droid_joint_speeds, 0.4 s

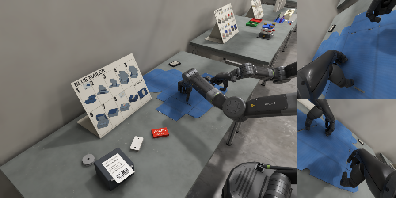R joints 40 23 -53 108 3 -86 60, 518 -90 820, 18 -2 -98, 98 -9 18, 22, tips 16 21 107, 17 72 108, 6 44 74, -10 40 66, -22 39 60. L joints 61 11 -44 51 60 -64 -32, 641 75 801, -2 1 -100, -61 79 2, 68, tips 13 -5 124, 21 -87 125, 5 -88 126, -12 -88 122, -27 -88 110. Torso joints 270. Base. Camera 198 1049 1550, 48 -64 -60, -79 -61 1

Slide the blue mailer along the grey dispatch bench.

[0.16, 0.10, 0.11, -0.27, 0.37, 0.15, -0.20, 0.77, 0.000, 0.000, 0.000, 0.000, 0.000, 0.000, 0.000, 0.000, 0.000, 0.000, 0.000, 0.000, 0.000, 0.000, 0.000, 0.02, 0.07, 0.00, 0.09, -0.17, -0.04, 0.40, 0.31, 0.002, -0.003, 0.000, 0.000, 0.000, 0.000, -0.002, 0.000, -0.003, 0.000, 0.000, 0.000, 0.000, 0.000, 0.000, 0.000, 0.000, 0.000, 0.000]
